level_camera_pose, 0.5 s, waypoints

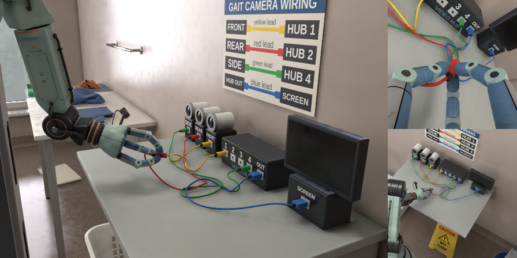R -96 338 884, 92 38 7, 20 -31 -93, 9, tips 0 -14 145, 10 6 145, -9 6 145. Base. Camera 427, 0 29 96, 100 0 0
R476584471592538507520469407009t500500500i500500500m500500500 B500500500

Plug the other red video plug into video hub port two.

R511590488581539544558462428000t500512494i485491490m515490490
